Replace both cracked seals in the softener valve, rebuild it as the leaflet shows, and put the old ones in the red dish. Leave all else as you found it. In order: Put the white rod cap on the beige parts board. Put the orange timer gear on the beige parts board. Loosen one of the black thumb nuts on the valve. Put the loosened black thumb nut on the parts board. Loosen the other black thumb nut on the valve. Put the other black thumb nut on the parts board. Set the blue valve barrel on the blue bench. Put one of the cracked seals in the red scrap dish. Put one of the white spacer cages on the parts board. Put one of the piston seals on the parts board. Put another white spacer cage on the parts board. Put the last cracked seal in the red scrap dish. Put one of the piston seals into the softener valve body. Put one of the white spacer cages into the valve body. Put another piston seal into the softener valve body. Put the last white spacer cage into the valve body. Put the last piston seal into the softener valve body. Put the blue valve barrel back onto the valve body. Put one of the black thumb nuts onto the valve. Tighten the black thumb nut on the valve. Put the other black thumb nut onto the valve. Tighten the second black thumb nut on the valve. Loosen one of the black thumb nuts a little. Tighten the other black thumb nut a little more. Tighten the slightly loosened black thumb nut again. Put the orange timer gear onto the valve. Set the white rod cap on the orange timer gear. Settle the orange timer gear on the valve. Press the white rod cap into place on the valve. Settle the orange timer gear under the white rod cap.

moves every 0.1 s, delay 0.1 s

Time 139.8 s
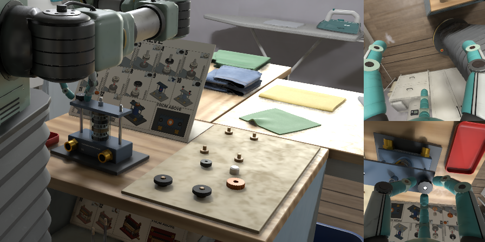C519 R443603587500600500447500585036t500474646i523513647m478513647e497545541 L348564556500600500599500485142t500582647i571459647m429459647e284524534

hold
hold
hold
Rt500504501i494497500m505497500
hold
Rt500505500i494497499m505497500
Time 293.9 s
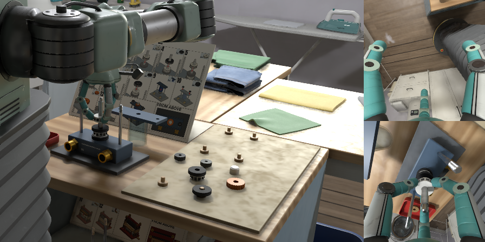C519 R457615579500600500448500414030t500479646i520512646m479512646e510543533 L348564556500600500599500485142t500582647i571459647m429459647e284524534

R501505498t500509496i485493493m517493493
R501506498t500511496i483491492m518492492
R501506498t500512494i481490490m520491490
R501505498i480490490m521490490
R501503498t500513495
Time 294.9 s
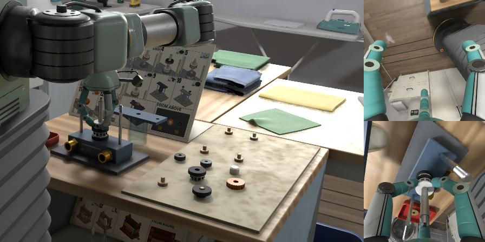C519 R457619579500600500448500414023t500481645i517510645m482511645e510545534 L348564556500600500599500485142t500582647i571459647m429459647e284524534

hold
R501498499
hold
hold
hold
Rt500508496i488493493m514492493
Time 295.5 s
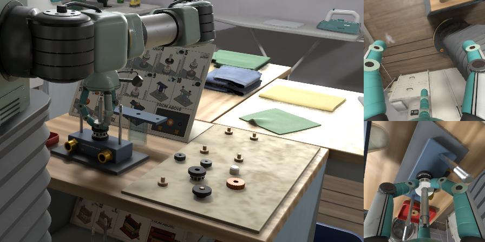C519 R457619579500600500448500414023t500482645i516510645m482510645e510545534 L348564556500600500599500485142t500582647i571459647m429459647e284524534

Rt500503499i495497498m505497498
Rt500499500i501500500m499500500
Rt500498500i502501500m498501500
R501499498t500497500i503502500m498502500
Rt500496500i503502500m497502500
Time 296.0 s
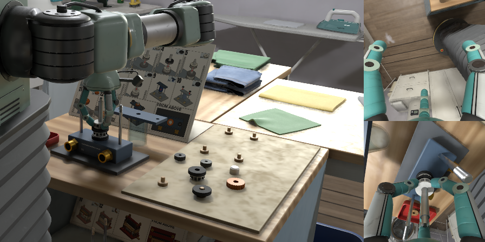C519 R457619579500600500448500414028t500479645i519511645m479512646e510545534 L348564556500600500599500485142t500582647i571459647m429459647e284524534

Rt500489501i509505501m490506501
Rt500489501i509505501
Rt500491501i508504501m492505501
Rm497501500
hold
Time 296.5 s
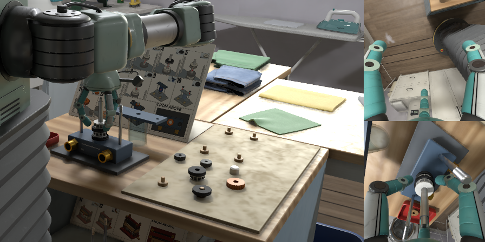C519 R457619579500600500448500414052t500466646i529517647m470517647e510545534 L348564556500600500599500485142t500582647i571459647m429459647e284524534

hold
R501489499
R501478499
R501464498
R500456497
R500450497
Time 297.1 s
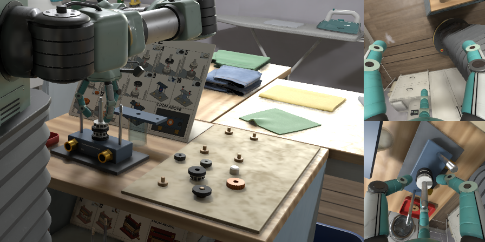C519 R457608579500600500448500414053t500466647i529517647m470517646e511539533 L348564556500600500599500485142t500582647i571459647m429459647e284524534

R501450497
R506456494
R514465491t500499500m500501500
R524478486
R532488482t500499500i501501500
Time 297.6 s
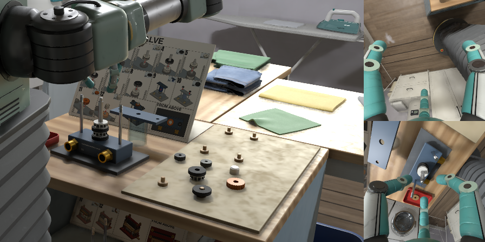C519 R461591576500600500448500414053t500465647i529517647m470517647e514528528 L348564556500600500599500485142t500582647i571459647m429459647e284524534

R539496479
R542499477t500499500i501501500m499500500
R544501477
R544501477t500499500i501500500
R544502477
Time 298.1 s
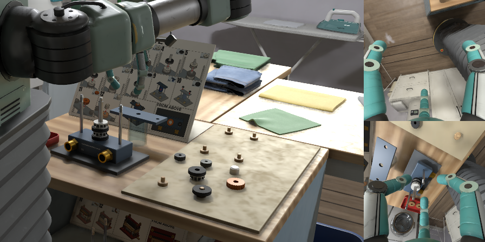C519 R481590568500600500448500414055t500464647i531518647m469518647e528528515 L348564556500600500599500485142t500582647i571459647m429459647e284524534

R544502476t500499500i501500500m499501500
R544503475
R543503475
R541508476
R538515478
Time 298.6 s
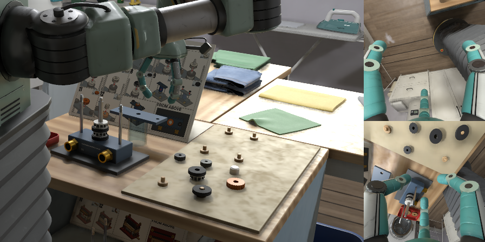C519 R501592558500600500448500414057t500463647i531518647m468518647e539530498 L349564556500600500599500485142t500582647i571459647m429459647e284524534

R533525482
R529532484
R525537485
R523539486
R519542487
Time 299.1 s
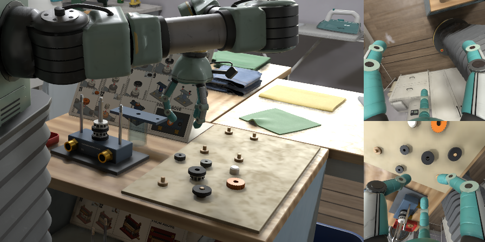C519 R514607552500600500448500414057t500463647i531518647m468518647e544538488 L349564556500600500599500485142t500582647i571459647m429459647e284524534

R516543489
R510541493e500514501
R504537496
R500529499
R499520499
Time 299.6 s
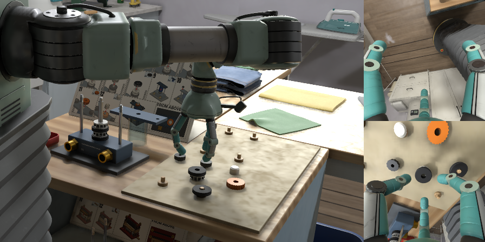C519 R519625549500600500448500414057t500463647i531518647m468518647e545545487 L349564556500600500599500485142t500582647i571459647m429459647e285524534

R500510499
hold
hold
hold
hold
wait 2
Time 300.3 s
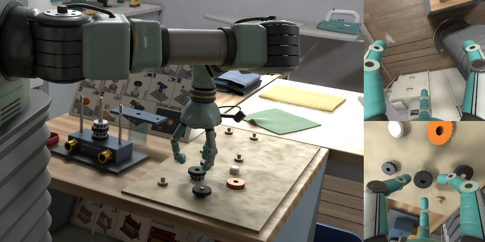C519 R519628550500600500448500414057t500463647i531518647m468518647e545546487 L349564556500600500599500485142t500582647i571459647m429459647e284524534

R498498500
hold
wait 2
R500503499
R500507499t500501500
R500513499
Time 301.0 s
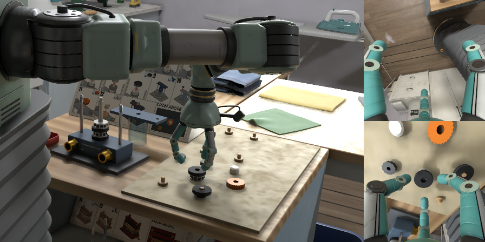C519 R519629550500600500448500414057t500463647i531518647m468518647e544547488 L349564556500600500599500485142t500582647i571459647m429459647e284524534

R500515500
R500513501
R500509501
hold
hold
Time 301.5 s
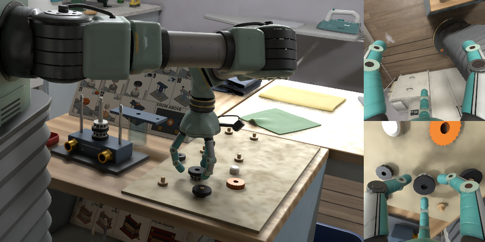C519 R519635550500600500448500414057t500464647i531518647m468518647e544549489 L349564556500600500599500485142t500582647i571459647m429459647e285524534

hold
Rt500504500i496498500m503498500
Rt500505500m504497500
R500499499t500505500i495498500m504497500
Rt500505500i496497500m504498500
Rt500505500i496497500m504498500
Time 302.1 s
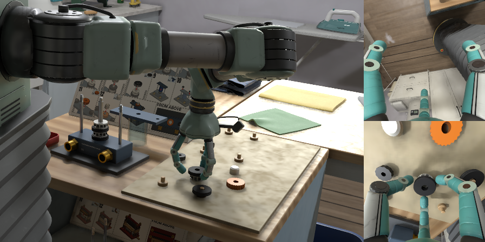C519 R519635550500600500448500414047t500470647i527516647m472516647e544549489 L349564556500600500599500485142t500582647i571459647m429459647e284524534

Rt500505500i496497500m504498500
Rt500505500i495497500m504498500
Rt500501500i498499500m501500500
Rt500505498i493496497m506497498
Rt500509496i488493494m511493495
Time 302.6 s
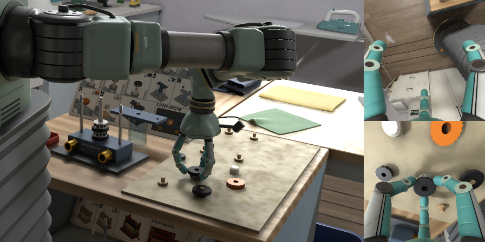C519 R519635550500600500448500414039t500474647i524514647m475514647e544549489 L349564556500600500599500485142t500582647i571459647m429459647e284524534

Rt500511495i485492493m515492493
Ri486492494m514492494
Rt500510496
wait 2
R499488499
R498477499
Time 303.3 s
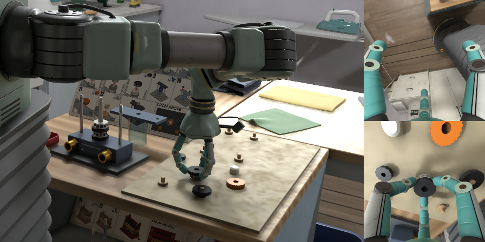C519 R519635550500600500448500414037t500475646i523513646m476513646e544549489 L349564556500600500599500485142t500582647i571459647m429459647e284524534

R496464501
R491458503
R483456508
R475458512
R469461516
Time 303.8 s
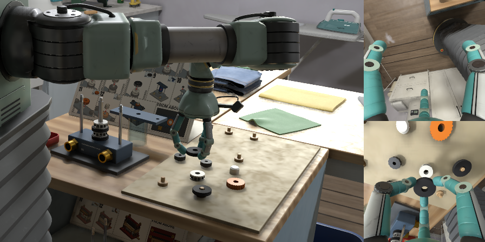C519 R515619552500600501448500414037t500475646i523513646m476513646e544542490 L349564556500600500599500485142t500582647i571459647m429459647e284524534

R467464517
R466465518e487480529
R467466518
R466467518
R466469518
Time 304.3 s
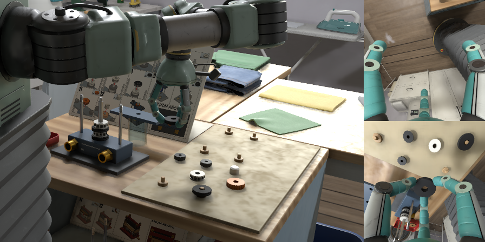C519 R501603560500600500448500414037t500475646i523513646m476513646e538534502 L349564556500600500599500485142t500582647i571459647m429459647e285525534

R464473518
R463477519
R460483520
R458488521
R456494522
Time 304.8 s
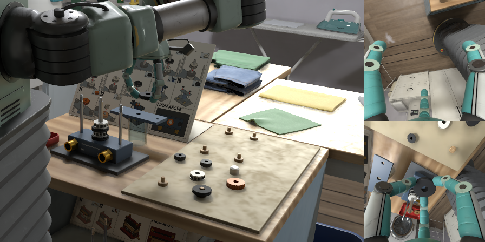C519 R483593568500600500448500414037t500475646i523513646m476513646e527529515 L348564556500600500599500485142t500582647i571459647m429459647e285525534

R455496523
R454498523m514494494
R455500522
R463506517
R474512511
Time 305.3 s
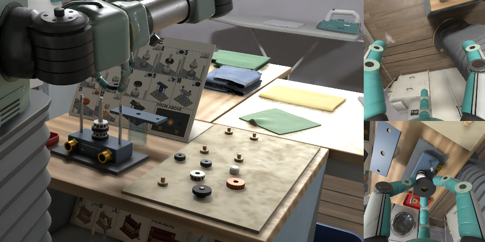C519 R462592578500600500448500414037t500475646i523513646m476514646e512529530 L348564556500600500599500485142t500582647i571459647m429459647e285525534

R488516505
R496515500
R501510498
R501504498
hold
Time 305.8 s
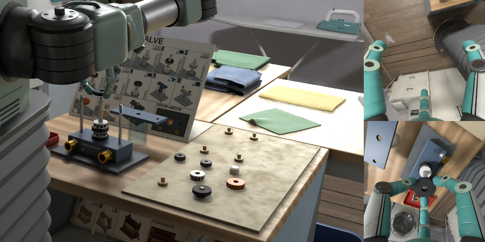C519 R457599580500600500448500414037t500475646i523513646m476514646e510532532 L348564556500600500599500485142t500582647i571459647m429459647e284525534

hold
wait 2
R501499498
R502499498
hold
hold
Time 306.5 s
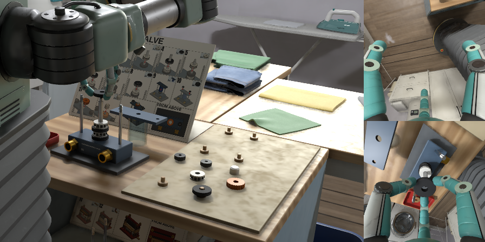C519 R458599579500600500448500414037t500475646i523513646m476514646e510532532 L348564556500600500599500485142t500582647i571459647m429459647e284525534

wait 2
R500500498i485494494m513493495
R500502498
R500503498
R501503499
R500502499
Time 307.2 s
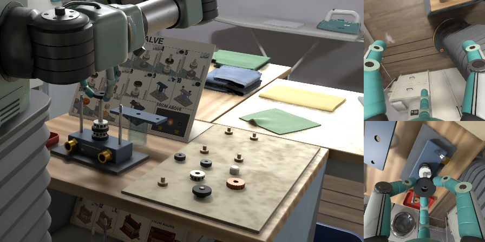C519 R458600579500600500448500414037t500475646i523514646m476514646e510533532 L348564556500600500599500485142t500582647i571459647m429459647e284525534

R500503499
R500503499
R501503499
R501502499
hold
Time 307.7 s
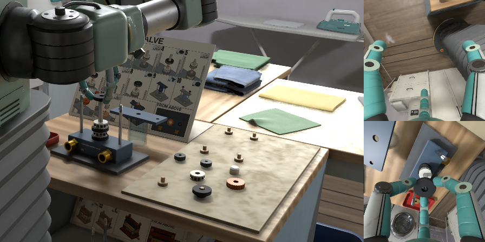C519 R458601579500600500448500414037t500475646i523514646m476514646e510534533 L348564556500600500599500485142t500582647i571459647m429459647e284525534

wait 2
Rt500509497i486492494m514493495
R499499499
R498499498
R498500498
R499501498
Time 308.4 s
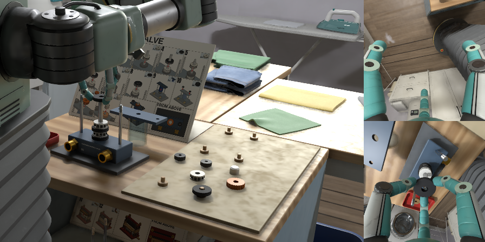C519 R457602579500600500448500414037t500475646i523513646m476514646e510534533 L348564556500600500599500485142t500582647i571459647m429459647e284525534

R500502498
R500502498
R501502498
R501502498
R501503499
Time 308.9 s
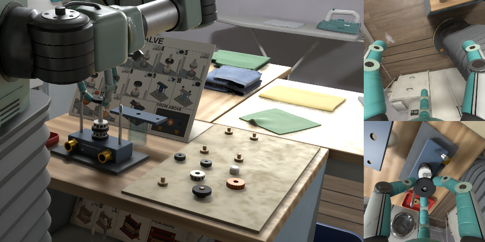C519 R457603579500600500448500414037t500475646i523513646m476514646e510535533 L348564556500600500599500485142t500582647i571459647m429459647e284525534

R501504499
R501499499
Ri487493494m515494494
hold
hold
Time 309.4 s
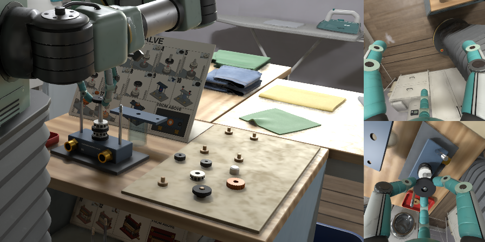C519 R457603579500600500448500414037t500475646i523513646m476514646e510535533 L348564556500600500599500485142t500582647i571459647m429459647e285525534

hold
hold
R501499498
R502499497
hold
R502499497
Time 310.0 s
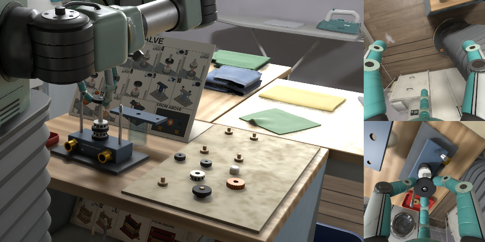C519 R457603579500600500448500414037t500475646i523513646m476514646e510535533 L348564556500600500599500485142t500582647i571459647m429459647e284525534

R502500498
R502501498t500508497i487494495m513494495
R501502498t500509497i486493495m514493495
R501503498
R501503498
R501503498m515493494
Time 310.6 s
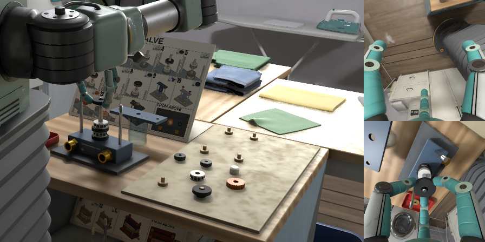C519 R457604579500600500448500414037t500475646i523513646m476514646e510536533 L348564556500600500599500485142t500582647i571459647m429459647e284525534

R501503498
R501503498
R501503498
R501504498
R501506498
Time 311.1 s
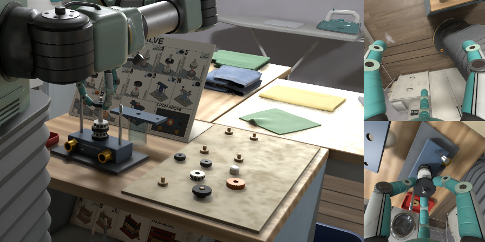C519 R457606579500600500448500414037t500475646i523513646m476514646e510537533 L348564556500600500599500485142t500582647i571459647m429459647e284525534

R501507498
R501507498
R501506498
R501506498
R501506498
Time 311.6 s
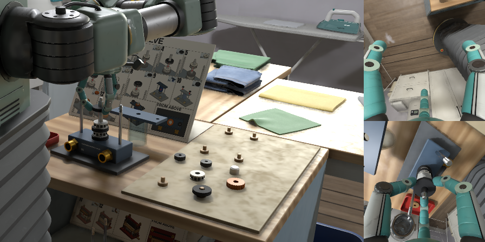C519 R457609579500600500448500414037t500475646i523513646m476514646e510539533 L348564556500600500599500485142t500582647i571459647m429459647e284525534

R501506498
R502507498
R502507499
R502506499
R501506499
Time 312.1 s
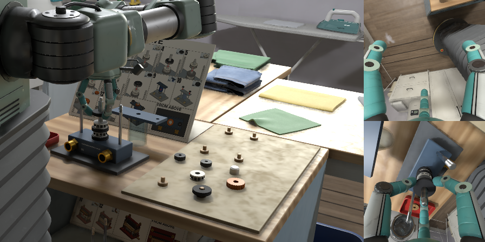C519 R457612579500600500448500414037t500475646i523513646m475514646e510541533 L348564556500600500599500485142t500582647i571459647m429459647e284525534

R501506498
R501505498
R501504498
R501503499
R501503498
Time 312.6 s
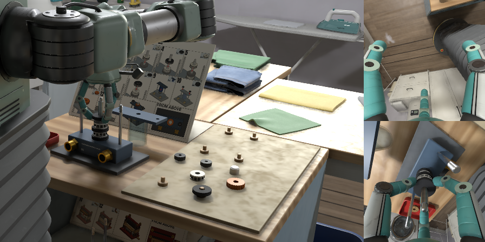C519 R457614579500600500448500414037t500475646i523513646m475514646e510542533 L348564556500600500599500485142t500582647i571459647m429459647e284525534

R501503498
R501503498
R501503498
R501503498
R501503498
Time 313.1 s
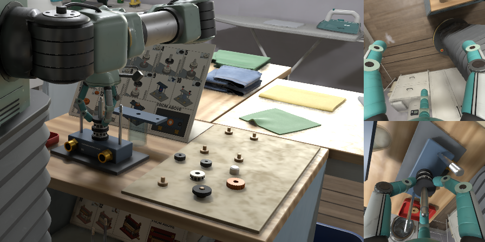C519 R457616579500600500448500414037t500475646i523513646m475514646e510543533 L348564556500600500599500485142t500582647i571459647m429459647e284525534

hold
R501502498
R501499498
Rt499509496
R501497499t499509497m514495495
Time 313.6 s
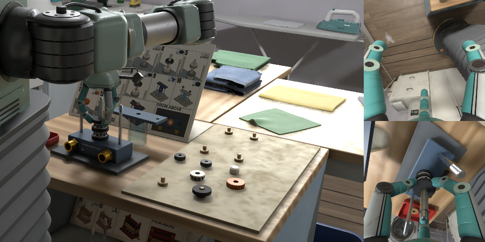C519 R457617579500600500448500414032t500477646i520511645m478512645e510544533 L348564556500600500599500485142t500582647i571459647m429459647e284525534

hold
Rt499508497
Rt499508497
Rt500504498i494497498m508496497
Rt500501500i499500500m501500500
Rt500499500i501501500m499501500
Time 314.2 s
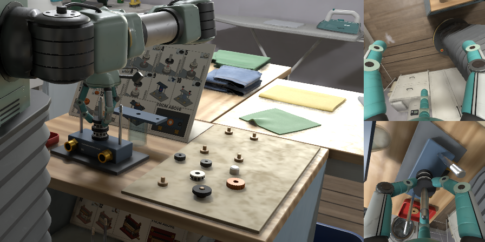C519 R457616579500600500448500414034t500477646i521512646m477513646e510544533 L348564556500600500599500485142t500582647i571459647m429459647e284525534

Rt500498500i502501500m498501500
Rt500496500i503502500m497502500
Rt500491500i506503500m494504500
Rt500490500i508504500m493504500
Ri506504500m496502500
hold
